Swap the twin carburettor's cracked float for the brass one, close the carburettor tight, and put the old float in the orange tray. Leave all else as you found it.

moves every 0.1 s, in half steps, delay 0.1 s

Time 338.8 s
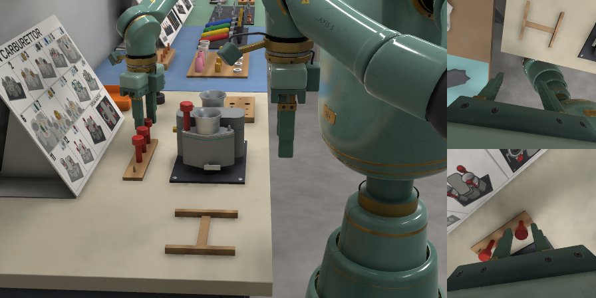C524 R453617557501600500544500590038e486533614 L520583452500600499505501600072e562547396

hold
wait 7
R503496500500500500495
R506494501
R506496501500500500493
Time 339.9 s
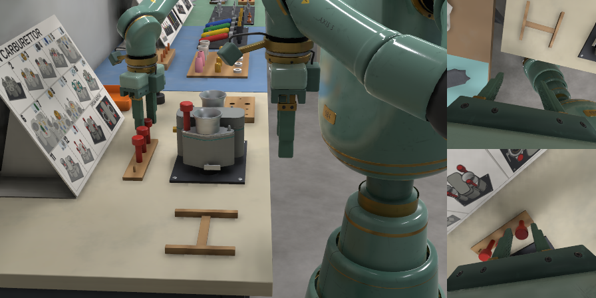C524 R453617556501600500544500590033e486532614 L520583452500600499505501600072e562547396

hold
R500500500500498500493
hold
R500500500500500500493
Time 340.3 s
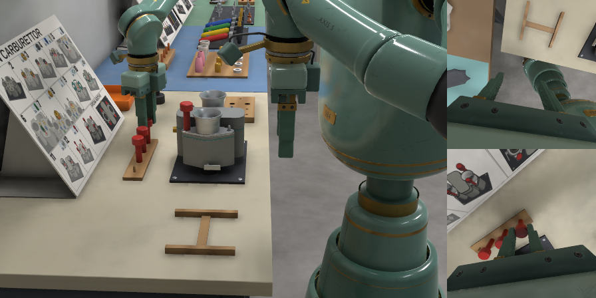C524 R454617556501600500543500590024e486532614 L520583452500600499505501600072e562547396

hold
hold
R500490500
R500478500500498500500
R502468499500494500500
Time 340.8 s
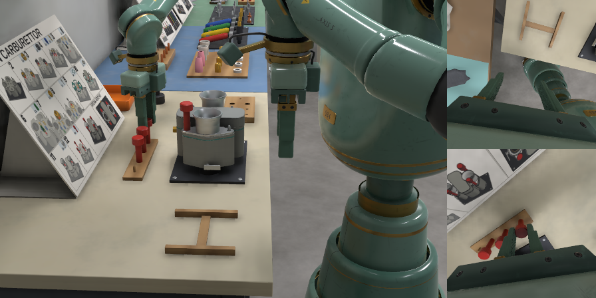C524 R454615556501600500543500590024e486531615 L520583452500600499505501600072e562547396

R502460499498492501500
R504454499500486500500
R507450500500482500500
R513452498500474500500
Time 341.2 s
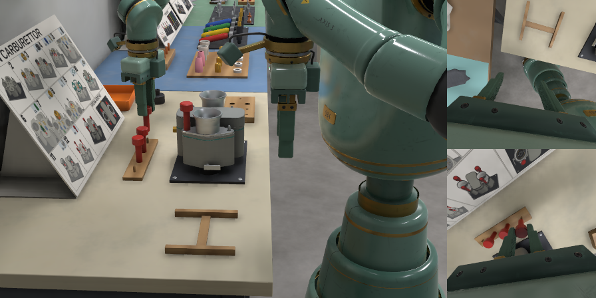C524 R454606556500600500535500594024e487526616 L520583452500600499505501600072e562547396

R517456500500468500500
R522458499502464499500
R524458499502464499500
R526460498500464500500
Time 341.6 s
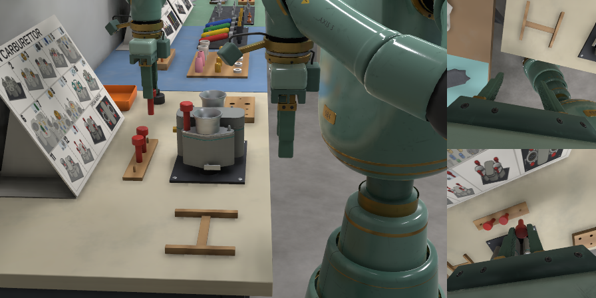C524 R459596556500600500508500600024e488519618 L520583452500600499505501600072e562547396

R529462498500466500500
R536460498500466500500
R544458495500468500500
R548462494502468499500
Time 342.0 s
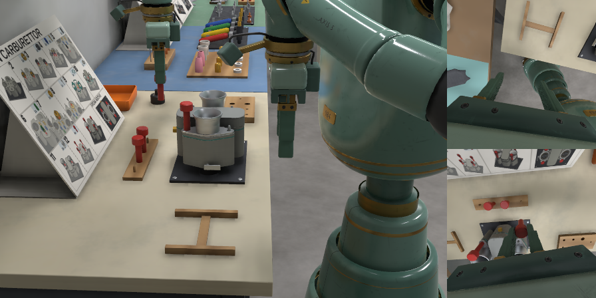C524 R465588555500600500485500599024e490514621 L520583452500600499505501600072e562547396

R549468496502468499500
R546480495500468497500
R542490493499468498500
R541496492500466500500
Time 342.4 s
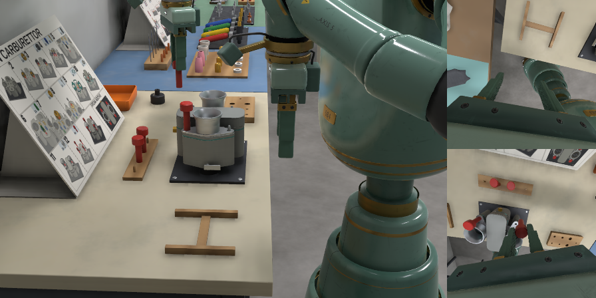C524 R475583554500600500461500592024e492511622 L520583452500600499505501600072e562547396

R541498494500466500500
R541498494500468500500
R541498494500468500500
R541500494500468497500
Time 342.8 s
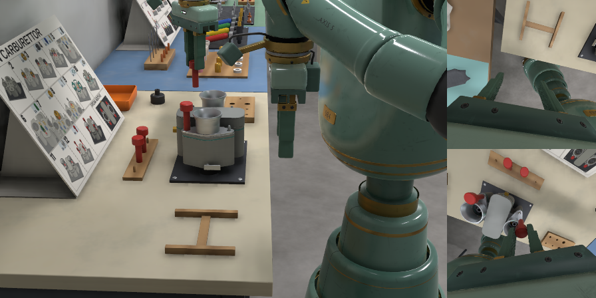C524 R485582552499600500437499578024e492509622 L520583452500600499505501600072e562547396

R540500493500468497500
R538500491500468500500
R537498492500468500500
R535500494500468500500
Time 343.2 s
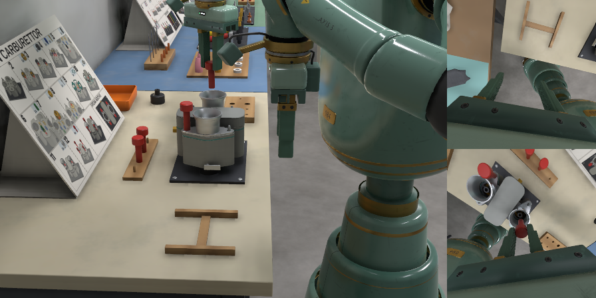C524 R493582551500600501420500560024e491508620 L520583452500600499505501600072e562547396

R534502495500466500500
R534508495500466500500
R532516496499468498500
R520526497499474498500
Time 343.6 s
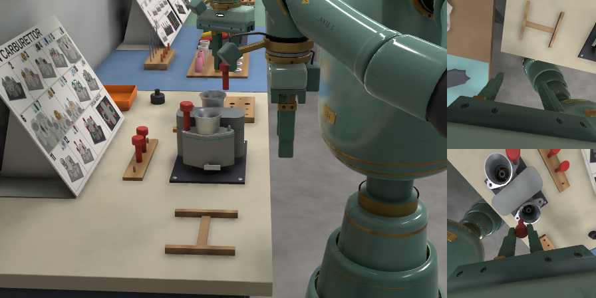C524 R500584549500600501409500541024e490508618 L520583452500600499505501600072e562547396

R507530500500480500500
R503528500500486500500
R501522502500492500500
R501512502500496500500
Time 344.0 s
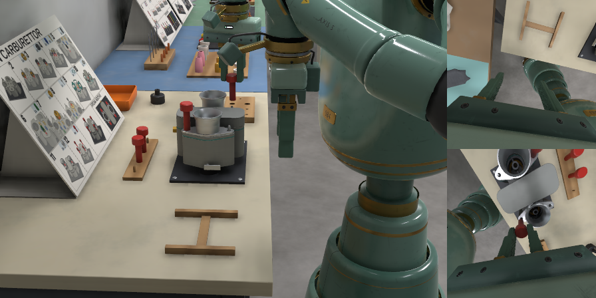C524 R501590549500600500404500528024e488511616 L520583452500600499505501600072e562547396

hold
hold
hold
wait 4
R500500503
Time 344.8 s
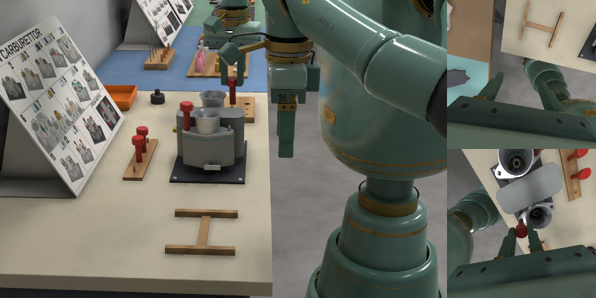C524 R501591549500600500404500527024e488511616 L520583452500600499505501600072e562547396

R498500504
R497502502
R500504500
R503506500
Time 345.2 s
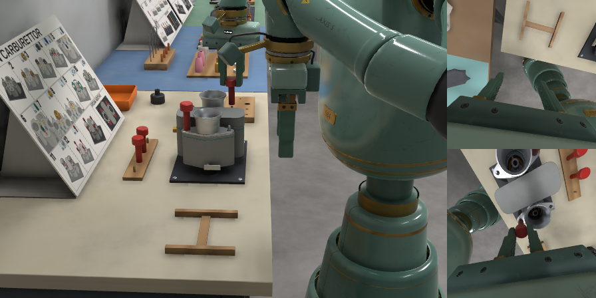C524 R501592550500600500404500527024e488512616 L520583452500600499505501600072e562547396

R501506502
R500506500
R500506500
R500506500
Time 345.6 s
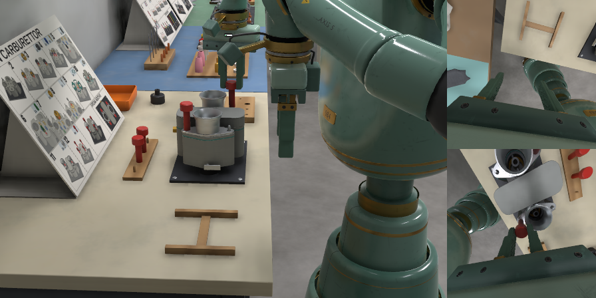C524 R501593550500600500404500527024e488513616 L520583452500600499505501600072e562547396

R500506500
hold
R500504500
hold
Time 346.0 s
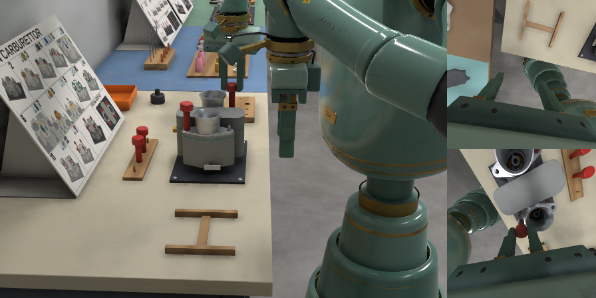C524 R501594550500600500404500527023e488513616 L520583452500600499505501600072e562547396

hold
hold
R498504501500516500500
R498504501500532500500
R498504501500550500500
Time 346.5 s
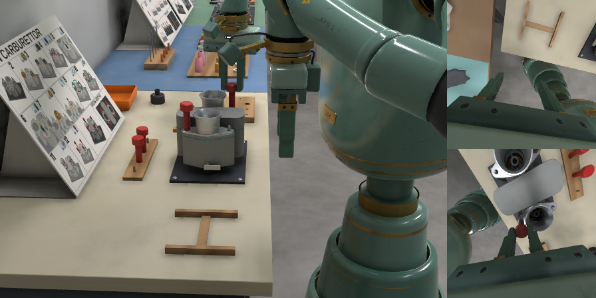C524 R501594550500600500406500534023e488514616 L520583452500600499505501600072e562547396

R498504501500568500500
R498504501500586500500
R498504501500600500500
R498504501500608500500
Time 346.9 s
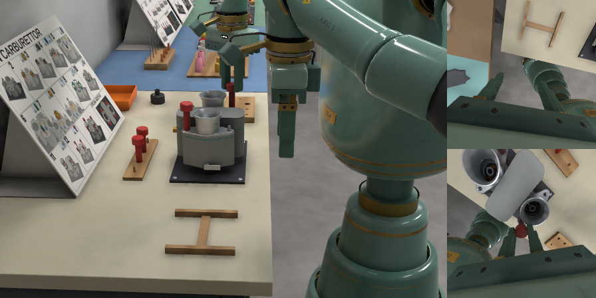C524 R501594550501600500446500584023e488518618 L520583452500600499505501600072e562547396

R498504501500610500500
R497504502500608500500
R497502502500608500500
R497502502500610500500
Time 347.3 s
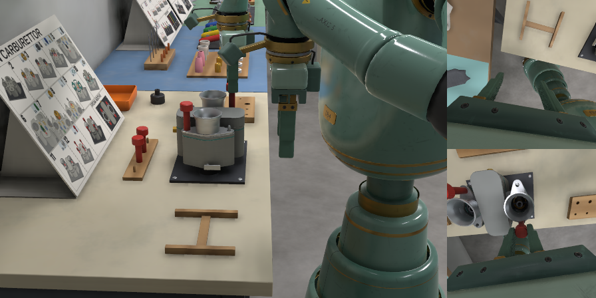C524 R501594549501600500524500597023e488524619 L520583452500600499505501600072e562547396

R497504502500610500500
R498504504501608502500
R498504504500608500500
R498504504500610500500
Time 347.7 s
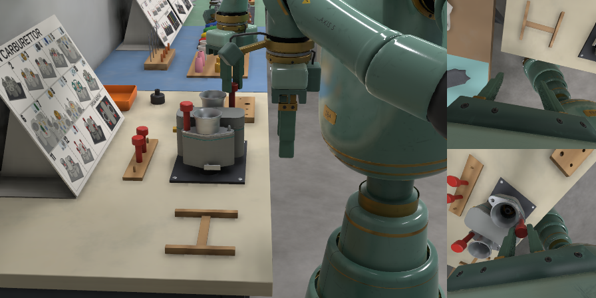C524 R501594549500600500581500559023e488530620 L520583452500600499505501600072e562547396

R498504504500610500500
R498504504500610500500
R498502504500608500500
R498502504502608499500
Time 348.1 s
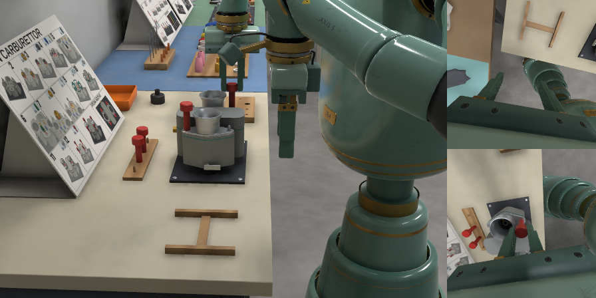C524 R501594549500600499598500481023e489536621 L520583452500600499505501600072e562547396

R500502503502610499500
R500504503500610500500
R500504503500608500500
R500504503500608500500
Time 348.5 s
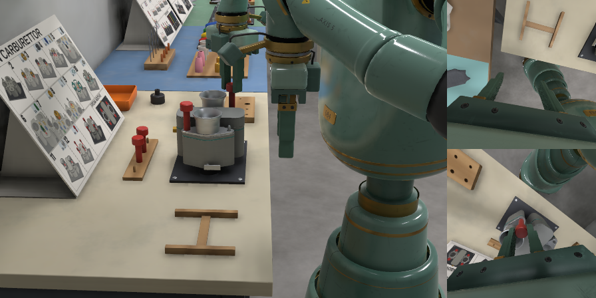C524 R501594549500600499553500415023e490542621 L520583452500600499506501600072e562547396

R500504503500608500500
R500504503500610500500
R500504503500610500500e509542496
R500504503500608500500e508534497
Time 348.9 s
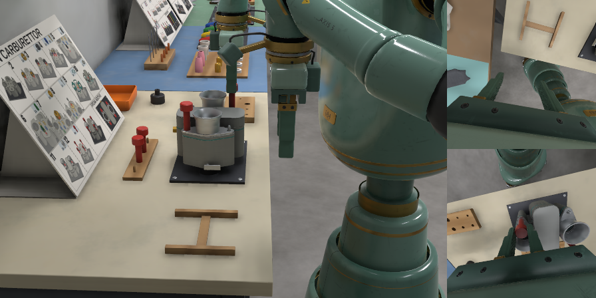C524 R501594549499600500466500406023e492550620 L520583452500600499505501600072e562547396

R500504503499608498500e504512499
R500504503499608498500e504502502
R500504503500610500500e503504500
R500504503500610500500
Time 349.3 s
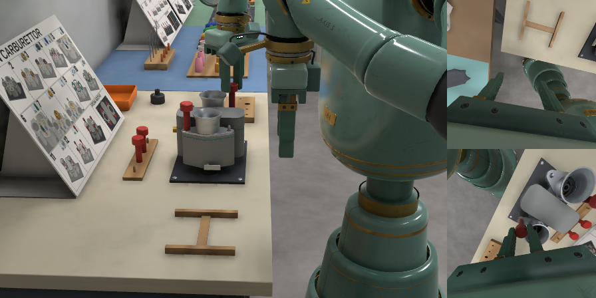C524 R501594550500600500408500460023e492551620 L520583452500600499505501600072e562547396

R498504501500606500500
R498504501500594500500
R498504501500578500500
R498504501500558500500
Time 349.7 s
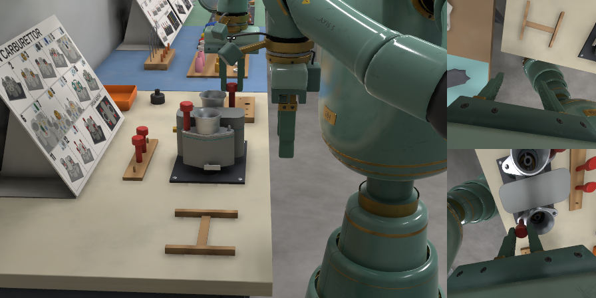C524 R501594550500600501404500528023e494557619 L520583452500600499505501600072e562547396

R500504503500542500500
R500504503498524501500
hold
hold
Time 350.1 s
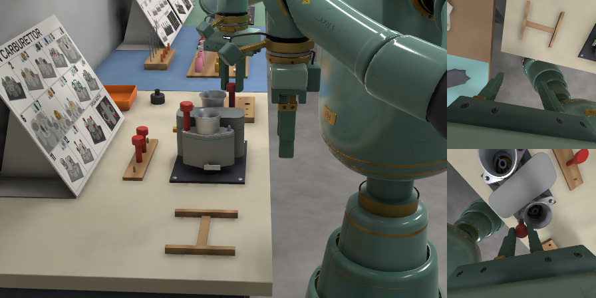C524 R501594550500600500411500547023e494559619 L520583452500600499505501600072e562547396

R498502501500500500515
R498502501500496500512
R498502501500478500500
R500498500500454500500
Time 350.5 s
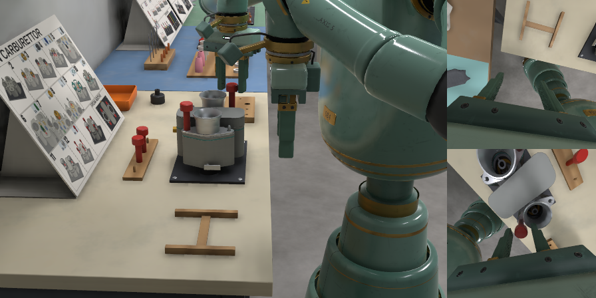C524 R501594550500600500410500544035e494558619 L520583452500600499506501600072e562547396

R500498500500426500500
R500498500500404500500
R500498500500396500500
R500498500500394500500
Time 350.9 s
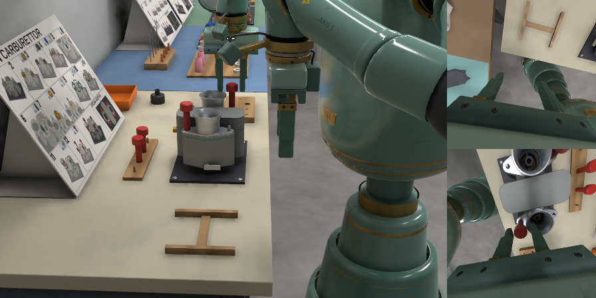C524 R501594550500600500401500485035e492552620 L520583452500600499506501600072e562547396

R503498500500394500500
R503498500500394500500
R501500502500394500500
R500500500500394500500
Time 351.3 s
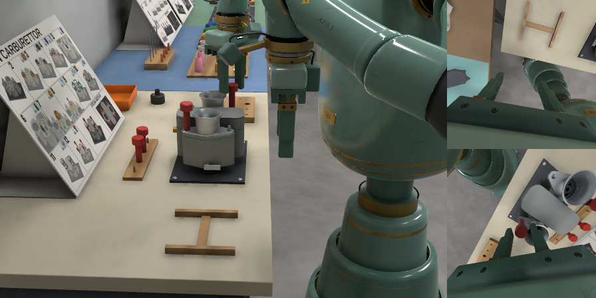C524 R501594550500600500451500413035e490545621 L520583452500600499505501600072e562547396

R500498500500394500500
R500498500500394500500
R500500500500394500500
R500500500499394498500
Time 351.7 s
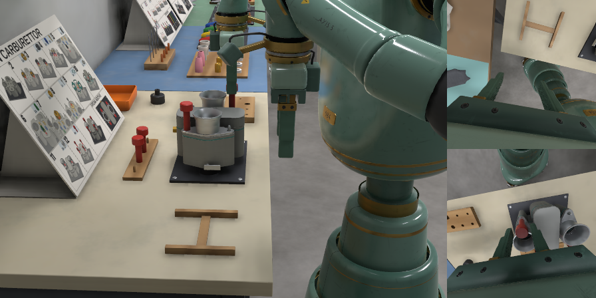C524 R501594549499600500529501404035e489538621 L520583452500600499505501600072e562547396

R500498500499394498500
R500498500500394500500
R501498502500394500500
R501498502500394500500
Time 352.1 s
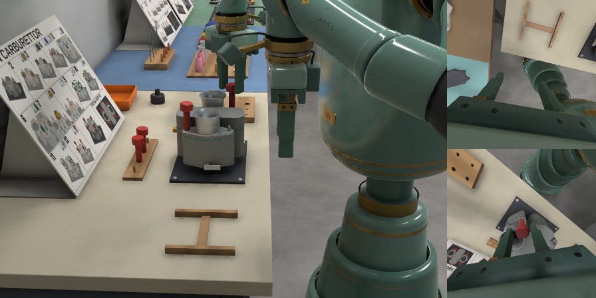C524 R501594549500600500584500446035e488532620 L520583452500600499505501600072e562547396

R501498502498394501500
R500498500499394498500
R502500499500394500500
R502500499500394500500
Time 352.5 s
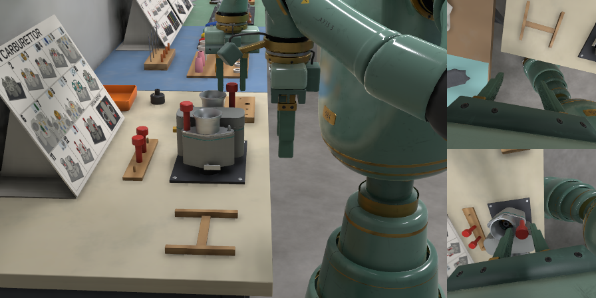C524 R501594550500600500594500533035e488526620 L520583452500600499505501600072e562547396

R500498500500394500500
R500498500500394500500
R501500502500394500500
R501500502500394500500
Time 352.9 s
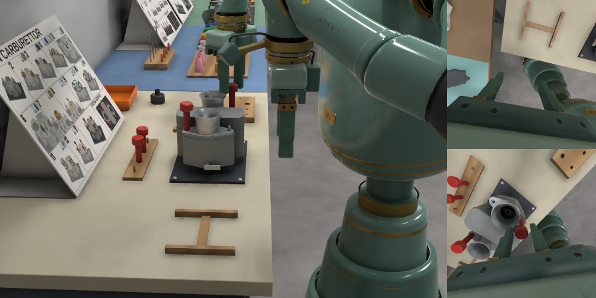C524 R501594550500600500551500586035e488520619 L520583452500600499505501600072e562547396

R501500502500394500500
R500500500500394500500
R500498500500394500500
R500498500500394500500
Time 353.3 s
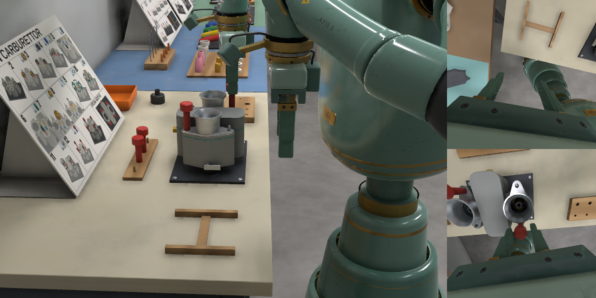C524 R501594550500600500463500593035e488515617 L520583452500600499505501600072e562547396

R500498500502394499500
R500498500501398502500
R500498500500416500500
R501500502500440500500
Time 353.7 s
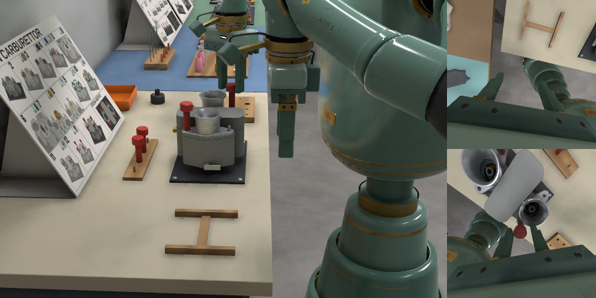C524 R501594550500600500413500550035e488510615 L520583452500600499505501600072e562547396

R500500500500468500500
hold
hold
R501498502500500500493
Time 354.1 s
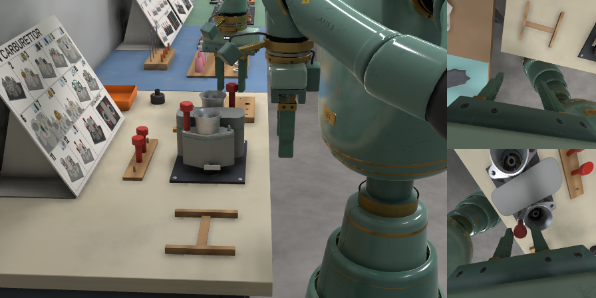C524 R501594550500600500405500531035e488509615 L520583452500600499505501600072e562547396

hold
hold
R500500500500502500493
hold
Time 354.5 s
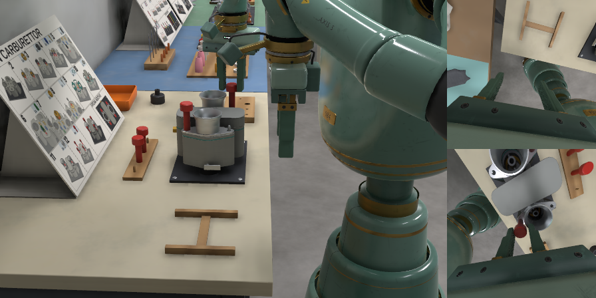C524 R501594550501600500405501531024e488509615 L520583452500600499505501600072e562547396

R497500500501500502493
hold
hold
hold
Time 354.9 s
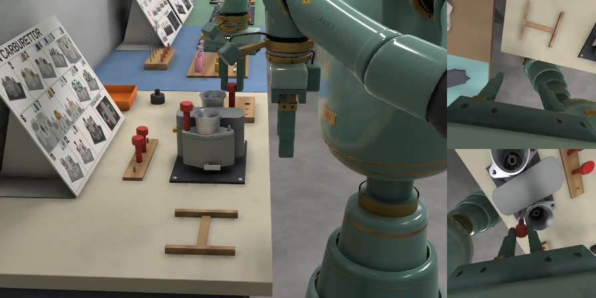C524 R501594550500600501405500531023e488509614 L520583452500600499505501600072e562547396

hold
R497500500498522501500
R497500500498548501500
R497500500500576500500
R497500500500598500500
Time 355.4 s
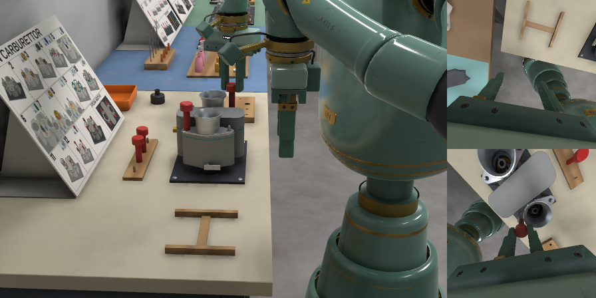C524 R501594550501600500426500568023e488511615 L520583452500600499505501600072e562547396

R496500501501606502500
R496502501501608502500
R496502501500610500500
R494502502500608500500
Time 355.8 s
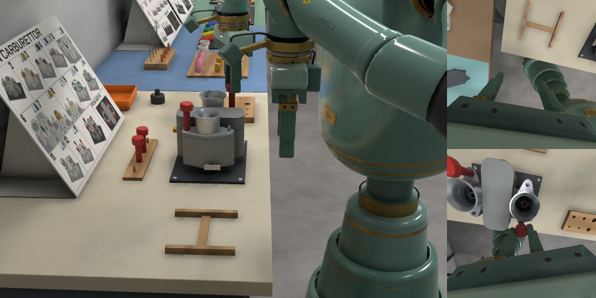C524 R502594550501600500488500599023e488517617 L520583452500600499505501600072e562547396

R495502504501608502500
R495502504501610502500
R495502504501610502500
R495502504501608502500
